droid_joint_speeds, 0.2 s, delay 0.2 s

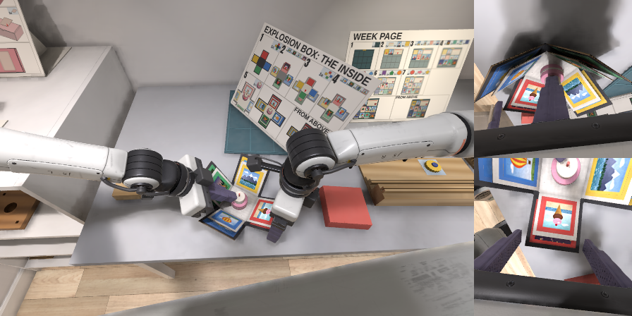R joints 72 46 -96 129 -112 83 32, 313 -156 53, 0 0 -100, 80 -60 0, 114. L joints 92 26 -126 110 -112 20 13, 386 -38 51, 8 -60 -80, 99 13 0, 0. Torso joints 404. Base. Head -10 54. Camera 141 -12 564, 58 -10 -81, -17 -98 0

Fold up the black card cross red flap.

[0.00, 0.00, 0.00, 0.01, 0.00, 0.01, 0.01, 0.26, 0.00, 0.00, 0.00, 0.00, 0.00, 0.00, 0.00, 1.00, 0.000, 0.000, 0.000, 0.00, 0.00, 0.00]
